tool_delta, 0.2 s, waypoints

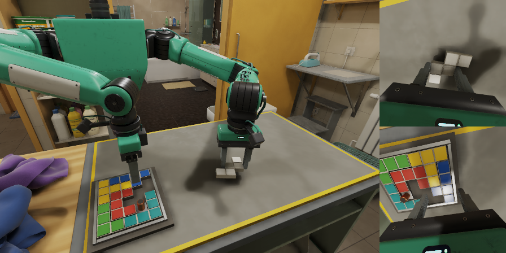R -152 354 402, 0 100 0, -36 0 93, 68. L 134 368 442, 0 100 0, -100 0 2, 54. Camera 427, 0 48 88, 100 -1 0

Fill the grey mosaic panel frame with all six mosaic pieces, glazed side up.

R501520467500500500500 L506519473500500497490
